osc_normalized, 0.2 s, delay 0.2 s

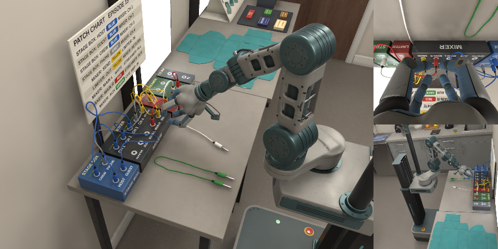R 564 35 982, 67 -1 -74, 53 71 47, 31, tips 0 -25 157, 25 0 157, 0 26 158, -26 0 157. Base. Camera 215 845 1758, 24 -69 -68, -94 -35 2

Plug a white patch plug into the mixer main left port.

[-0.097, -0.011, 0.004, 0.030, 0.194, -0.039, 0.60, 0.000, 0.000, 0.000, 0.000, 0.000, 0.000, 0.000, 0.000, 0.000, 0.000, 0.000, 0.000, 0.000, 0.000, 0.000]
